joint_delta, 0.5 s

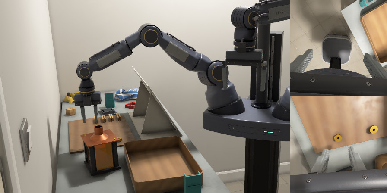R joints 45 40 -17 58 0 67 -84, 369 -673 135, -1 1 -100, -46 89 1, 42. L joints -37 32 0 75 -16 86 39, 446 2 354, 0 0 -100, 0 -100 0, 110. Torso joints 593. Base. Camera 1642 215 700, -86 -41 -30, -42 91 -6

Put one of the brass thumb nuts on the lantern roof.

R521565502523514406531510 L500499500501500500500500 B500500500
